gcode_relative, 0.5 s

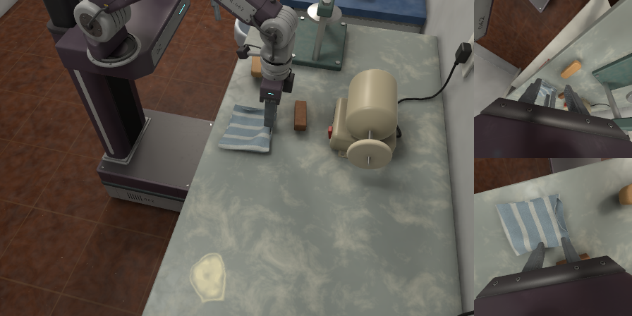R 516 -270 37, 0 0 -100, -2 100 0, 40. L 353 -52 165, 29 -46 -84, 85 53 0, 56. Camera 597 -946 772, -14 57 -81, 97 24 0

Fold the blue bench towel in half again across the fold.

T1 G91 G1 X0.4 Y1.5 Z-18.7 A0.0 B0.2 C-0.8 S40.4
T2 G91 G1 X-0.4 Y0.1 Z0.2
